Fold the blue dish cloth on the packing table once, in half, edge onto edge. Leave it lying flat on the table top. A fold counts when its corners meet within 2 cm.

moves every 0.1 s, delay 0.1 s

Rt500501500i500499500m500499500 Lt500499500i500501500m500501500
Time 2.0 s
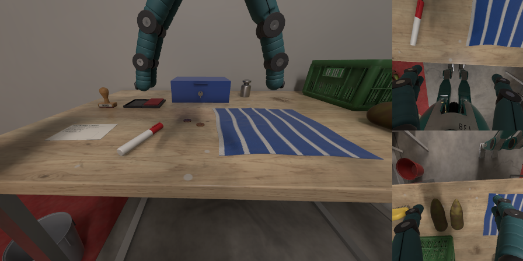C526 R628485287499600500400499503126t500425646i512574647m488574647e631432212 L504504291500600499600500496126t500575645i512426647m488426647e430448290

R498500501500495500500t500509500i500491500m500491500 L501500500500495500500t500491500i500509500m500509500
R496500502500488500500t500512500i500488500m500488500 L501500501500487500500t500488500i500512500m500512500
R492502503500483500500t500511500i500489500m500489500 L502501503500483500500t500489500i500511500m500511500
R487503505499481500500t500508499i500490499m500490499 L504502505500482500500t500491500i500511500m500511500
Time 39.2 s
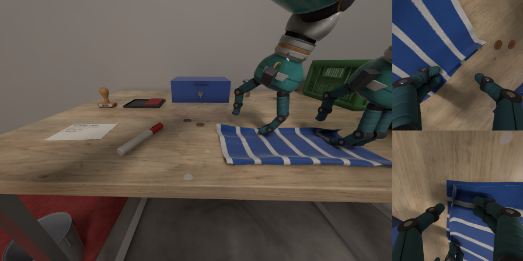C526 R578534320499591542502542409053t500466646i512537646m488536646e615436249 L535533332476594522430467564065t500542646i512460646m488460647e489467278

Ri500500501m500502501
hold
Ri500499501m500501501
hold
Ri500499500m500501501
Ri500499500m500501501
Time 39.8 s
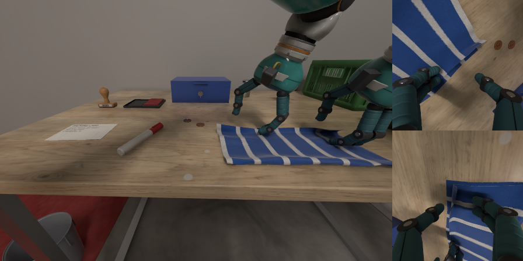C526 R578534320499591542502542409051t500466646i512534647m488534647e615436249 L535533332476594522430467564065t500542646i512460646m488460647e489467278

Rm500501501
Ri500499500m500501501
R501501500500501500500m500501500
R501499500501504500500m500501500 L500502500
R502498503501506500500m500501500 L500503500
R501497510
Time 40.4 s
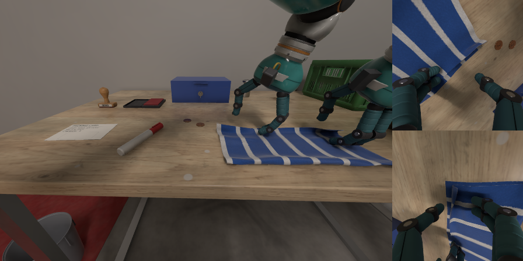C526 R578534320501591542497542409051t500466646i512534647m488534647e615436249 L535534332476594522430467564065t500542646i512460646m488460647e489468278

R501498516m500499500
R503500518
R505500517 Lm500499500
R506500514
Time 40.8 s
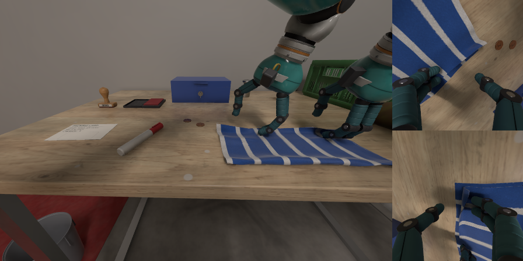C526 R579533328502591542496542409051t500466646i512534647m488534647e612437252 L535534332476595522430467564064t500542646i512460646m488460647e489468278

R505500512e499505504
R504500511
R504501510
R503500510 Lm500498500
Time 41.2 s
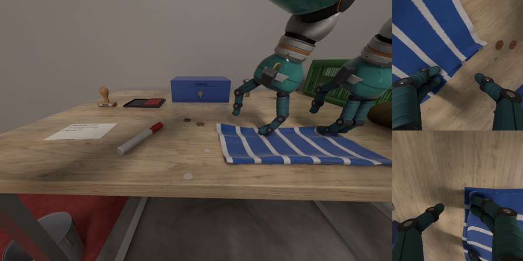C526 R582533333502591542496543410051t500466646i512534647m488534647e611438254 L535533332476595522430467564064t500542646i512460646m488460647e488467278

R502501508
R501502505
R500504502
R500503501 L500498500
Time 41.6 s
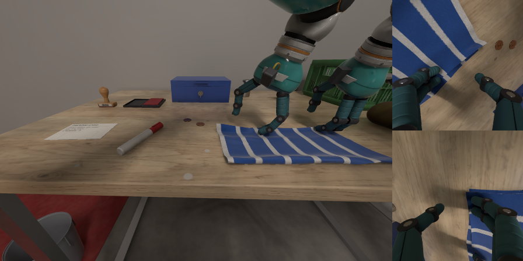C526 R582534335502590543497543410050t500466646i512533647m488533647e610439256 L535533332476595522430467564065t500542646i512460646m488460647e488467278

L499497501500502500500
L493497502500509500500
L486499503500515500500m500501500
L481500504500517500500
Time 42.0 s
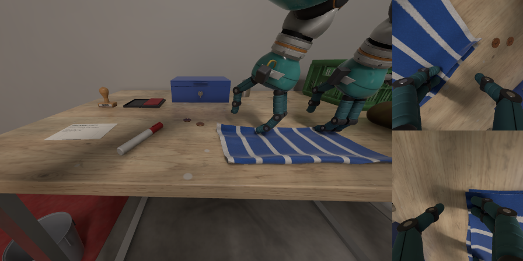C526 R582534335502591543497543410050t500466646i512533647m488533647e610439256 L532532333479594525439467572065t500542646i512460646m488459647e480464283

L480500505500518500500
Ri500500499m500500499 L481500505499518500500
L482501505499518500500
Rm500501500 L483501505500518500500
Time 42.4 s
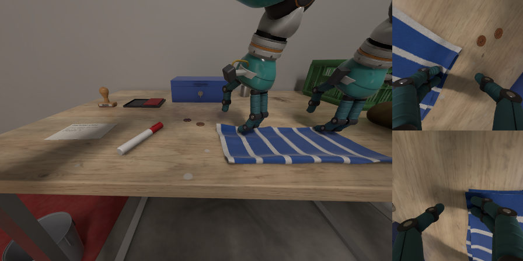C526 R582534335502591542497542410049t500466646i512532646m488532646e610439256 L524533335486595530461467586065t500542646i512460646m488459647e465461290

Ri500501500 L486500505500518500500
L490500506500518500500
L494500507500518500500
L497501508500518500500
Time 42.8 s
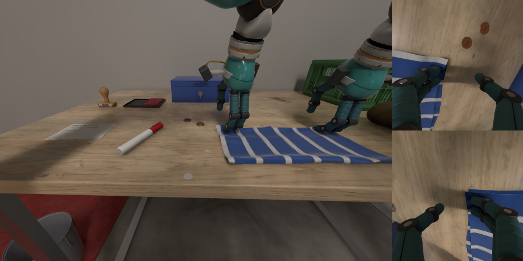C526 R582534335502590543496543410049t500466646i512533646m488532646e610439256 L520533337495594533486467593065t500542646i512460646m488459647e455460292

L499502509500516500500
L501503506499511500500
Rm500502501 L502503503500506500500
Ri500501501 L501502501500503500500
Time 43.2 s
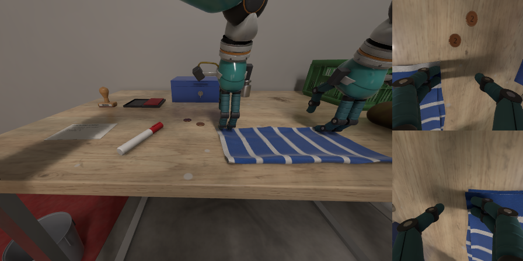C526 R582534335502591542496543410049t500466646i512533646m488532646e610439256 L520534340501595533503467594065t500542646i512460646m488460647e453461292

hold
Li500500501m500499500
L500501500
R500500501
R500498501 L500498500
R500496499m500503500 L500496499
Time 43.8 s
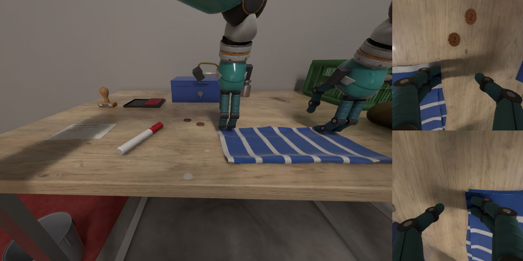C526 R582534335502591542496542410050t500466646i512533647m488533647e610439256 L520534340502595532504468595064t500542646i512460647m488460646e453461292

R500495494m500502500 L500495494i500499500
R500495488m500500499 L500495488
R499497483 L500497483
R499499482m500498500 L499499483
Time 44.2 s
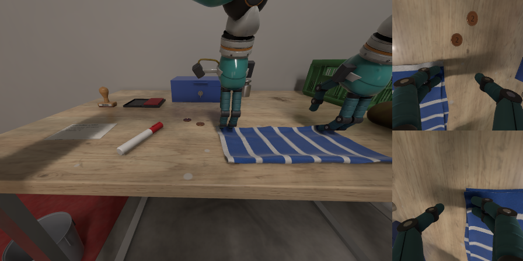C526 R582532332502590543496543410051t500466646i512533647m488534647e612437252 L520531336502595532504468595065t500542646i512459647m488460646e451459292

R500500490m500499500 L499500490
R500500497
hold
hold
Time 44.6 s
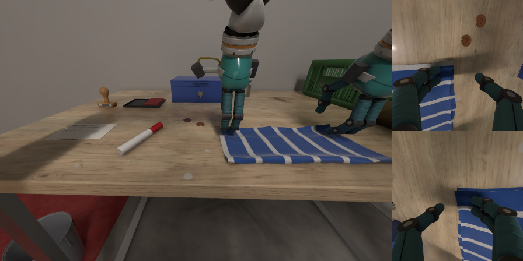C526 R582532328502590543496543410050t500466646i512533647m488533646e614436251 L519531332502595532504467594065t500542646i512459647m488460646e450458292

R502497511500499500500 L500493500
R503495521500498500500 L500484499t500503500i500497500m500496500
R502497523499498500500 L500473495498500500500e499481497
R501501519e494509510 L500464488496499500500t500504500i500496500m500496500
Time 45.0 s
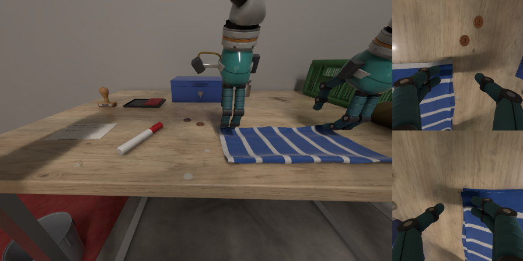C526 R583530333501591542498542409050t500466646i512533647m488533646e611437254 L519527332501595532504468595067t500543646i512458647m488458647e449454292

R500504513e498511507 L500457481494499500500t500505500i500495500m500495500
R501509507e500511505 L500458476492499501500
R500508505e501509503 L500460475492499501500t500506500i500494500m500494500
R500507503e502508502 L500466474492499500500
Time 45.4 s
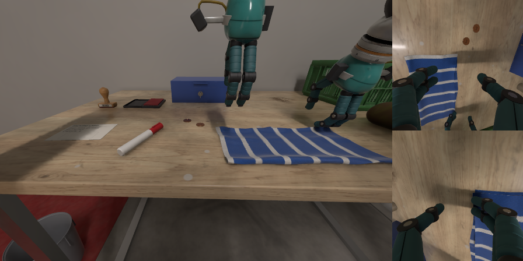C526 R583533339501591542499542409050t500466646i512533647m488533646e610442256 L519509323501597523503477597077t500548646i512453647m488453647e448444290

R500505501e502506501 L499475477493499500500
R500502500 L499483483494500500500
R500502500 L501491490
hold
